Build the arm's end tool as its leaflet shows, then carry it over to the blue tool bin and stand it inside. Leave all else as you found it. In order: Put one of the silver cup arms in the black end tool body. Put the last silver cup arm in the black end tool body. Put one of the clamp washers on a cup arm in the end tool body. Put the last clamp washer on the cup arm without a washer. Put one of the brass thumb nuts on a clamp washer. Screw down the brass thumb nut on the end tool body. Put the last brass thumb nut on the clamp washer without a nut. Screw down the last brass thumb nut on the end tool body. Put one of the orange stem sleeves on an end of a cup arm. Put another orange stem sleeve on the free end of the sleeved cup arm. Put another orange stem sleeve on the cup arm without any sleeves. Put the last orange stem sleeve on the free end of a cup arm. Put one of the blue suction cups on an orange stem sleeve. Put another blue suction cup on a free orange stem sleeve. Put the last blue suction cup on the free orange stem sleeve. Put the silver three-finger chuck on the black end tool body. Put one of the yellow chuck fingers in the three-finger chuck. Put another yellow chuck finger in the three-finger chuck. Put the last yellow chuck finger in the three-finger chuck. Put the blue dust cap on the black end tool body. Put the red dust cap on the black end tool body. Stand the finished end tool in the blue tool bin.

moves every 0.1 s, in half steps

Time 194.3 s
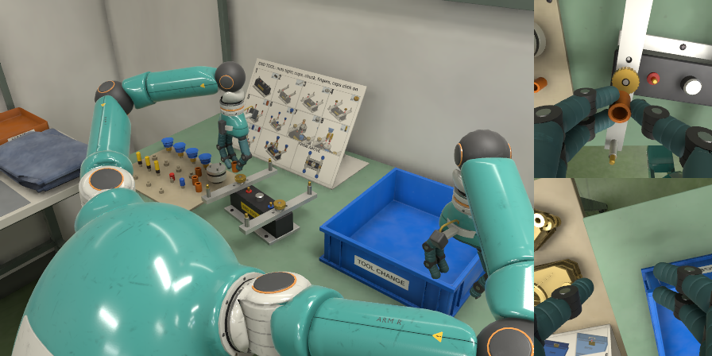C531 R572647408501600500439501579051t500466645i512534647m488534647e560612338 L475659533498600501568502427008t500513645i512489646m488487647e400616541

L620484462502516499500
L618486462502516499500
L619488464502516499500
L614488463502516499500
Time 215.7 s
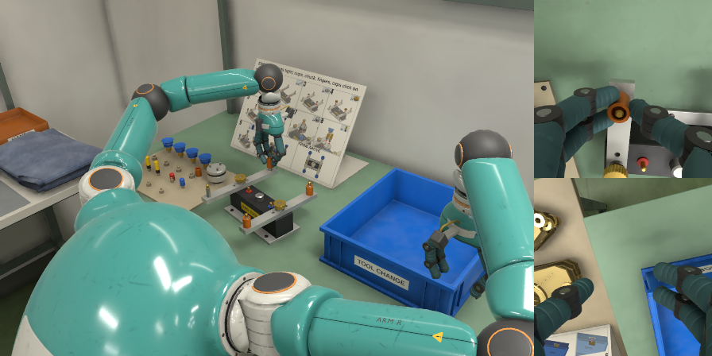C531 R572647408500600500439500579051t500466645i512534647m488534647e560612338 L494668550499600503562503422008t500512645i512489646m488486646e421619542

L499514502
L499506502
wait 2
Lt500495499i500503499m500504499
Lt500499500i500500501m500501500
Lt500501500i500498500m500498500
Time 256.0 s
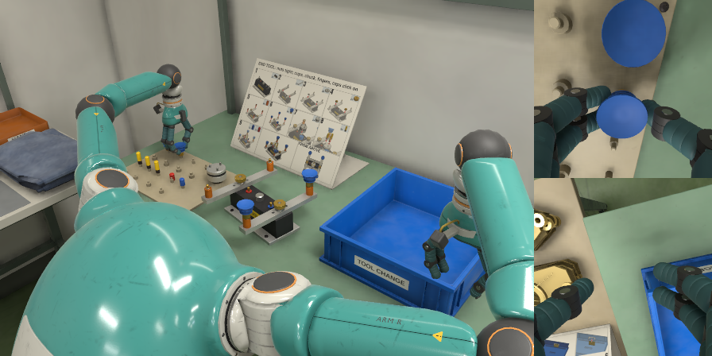C531 R572647408500600500439500579051t500466645i512534647m488534647e560612338 L422683605500600500559500580023t500521645i512482646m488481646e387624539

L502490499m500510497
L506480498500502500500t500489496
L512474491500506500500
L536472472500514500500t500488496i500509497
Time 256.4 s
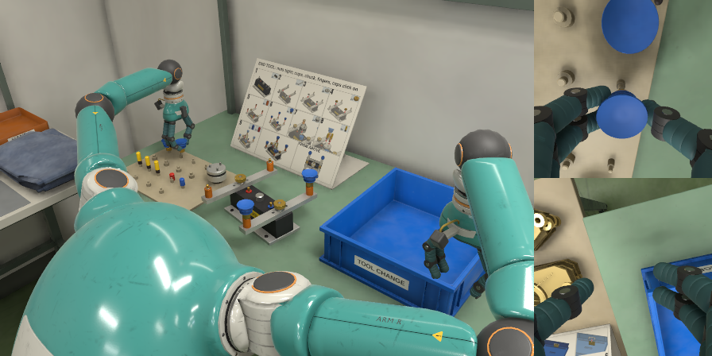C531 R572647408500600500439500579051t500466645i512534647m488534647e560612338 L424679604501600500562500578023t500521644i512482646m488481646e387623539

L558472453499522502500i500510497
L575472440499528502500m500511497
L586474434498530501500t500487496e510484499
L591472432498532501500
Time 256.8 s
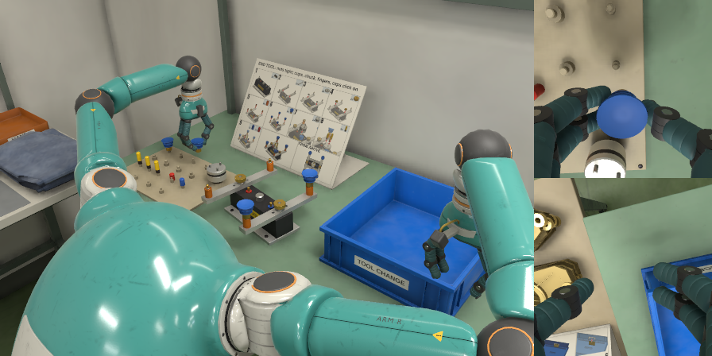C531 R572647408500600500439500579051t500466645i512534647m488534647e560612338 L438674592499600500575501566022t500521645i512482646m488481646e387620538

L596470433498532501500m500511496
L592472434498532501500i500511497m500512496
L588470435500532500500t500486495
L588470435500532500500i500511496
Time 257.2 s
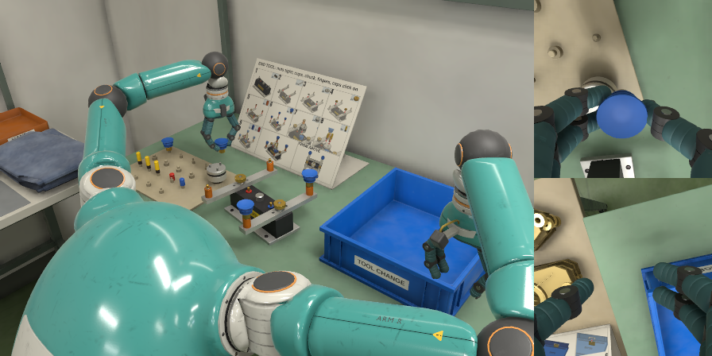C531 R572647408500600500439501579051t500466645i512534647m488534647e560612338 L458667578498600500589502545022t500521645i512482646m488481647e395618540

L591472436498532501500e560486507
L588472433498532501500
L587470429498532501500
L581474431498530501500
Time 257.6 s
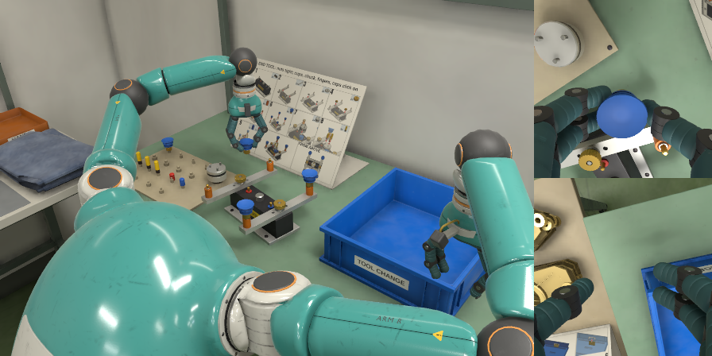C531 R572647408501600500439501579051t500466645i512534647m488534647e560612338 L480660561498600499598502520022t500521645i512482646m488481647e409615542

L576478436500528500500
L561482449500524500500
L546488463500518500500
L530494480500510500500
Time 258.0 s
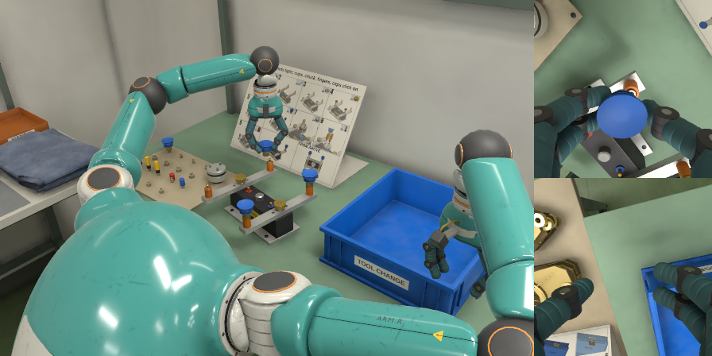C531 R572647408500600500439501579051t500466645i512534647m488534647e560612338 L492657551497600500600503504022t500521645i512482646m488481647e421614541

L516496491499504498500
L508498498
hold
hold
hold
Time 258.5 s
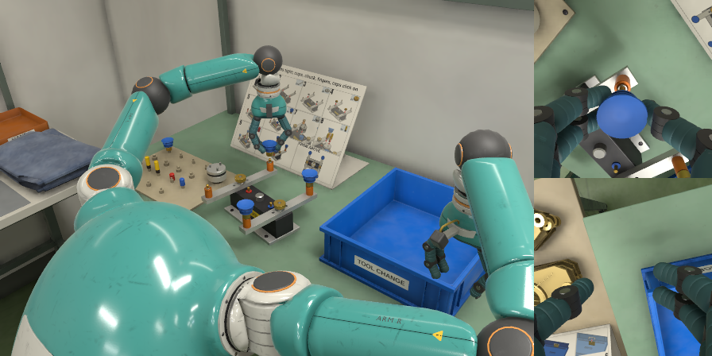C531 R572647408500600500439500579051t500466645i512534647m488534647e560612338 L494657551498600500600502503022t500521645i512482646m488481647e423614541

L498506501
L498516501499500498500
L498524501
L500524500501500498500
